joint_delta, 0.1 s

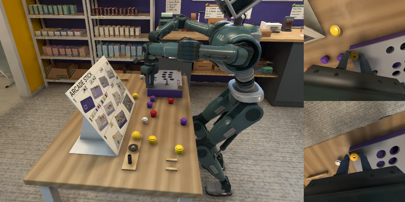R joints 104 29 -109 91 -78 78 155, 493 -120 75, 0 0 -100, -99 11 0, 32. L joints 104 34 -109 93 -79 78 -153, 493 152 73, 1 0 -100, -49 -87 0, 32. Torso joints 326. Base. Camera 378 1232 572, 8 -87 -49, -100 -10 0

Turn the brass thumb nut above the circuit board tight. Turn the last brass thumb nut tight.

R484504519498486512236500 L505500492503502495766500 B500500500
